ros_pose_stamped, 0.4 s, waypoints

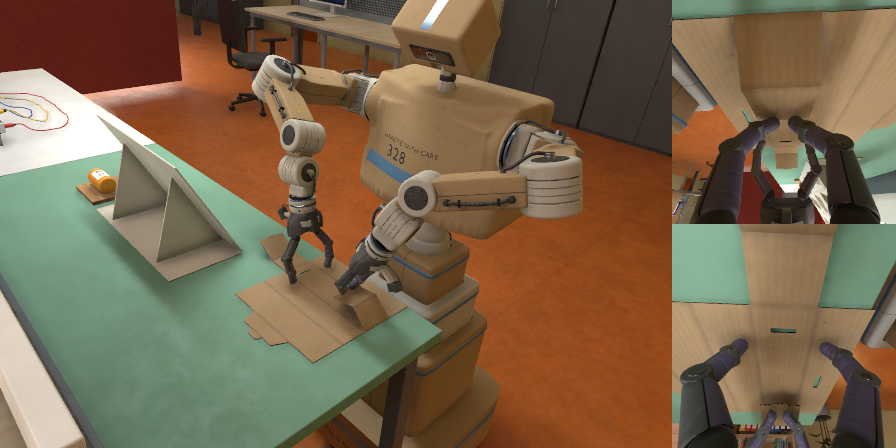R 403 -34 18, 0 21 -98, -100 2 1, 85, tips 0 -51 146, 0 51 146. L 408 94 47, -1 -47 -88, 100 -2 0, 9, tips 0 13 146, 0 -13 147. Base. Camera 1053 690 695, -61 -62 -49, -73 68 6
right_pose: {position: {x: 0.4034, y: -0.0344, z: 0.0184}, orientation: {x: -0.697, y: 0.709, z: 0.077, w: 0.073}}
right_gripper: {position: 0.0849}
right_thumb: {thumb_x: 0.0000, thumb_y: -0.0508, thumb_z: 0.1461}
right_index: {index_x: 0.0000, index_y: 0.0507, index_z: 0.1464}
left_pose: {position: {x: 0.4079, y: 0.0936, z: 0.0472}, orientation: {x: 0.692, y: 0.680, z: -0.174, w: 0.168}}
left_gripper: {position: 0.0089}
left_thumb: {thumb_x: 0.0000, thumb_y: 0.0128, thumb_z: 0.1462}
left_index: {index_x: 0.0000, index_y: -0.0127, index_z: 0.1469}
base: {forward: 0.0000, left: 0.0000, turn_left: 0.000}

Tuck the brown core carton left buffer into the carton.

right_pose: {position: {x: 0.4023, y: -0.0337, z: 0.0071}, orientation: {x: -0.697, y: 0.709, z: 0.075, w: 0.073}}
right_gripper: {position: 0.0698}
right_thumb: {thumb_x: 0.0000, thumb_y: -0.0499, thumb_z: 0.1470}
right_index: {index_x: 0.0000, index_y: 0.0447, index_z: 0.1483}
left_pose: {position: {x: 0.4065, y: 0.0878, z: 0.0409}, orientation: {x: 0.692, y: 0.680, z: -0.175, w: 0.167}}
left_gripper: {position: 0.0000}
left_thumb: {thumb_x: 0.0000, thumb_y: 0.0081, thumb_z: 0.1461}
left_index: {index_x: 0.0000, index_y: -0.0067, index_z: 0.1469}
base: {forward: 0.0005, left: 0.0005, turn_left: -0.001}
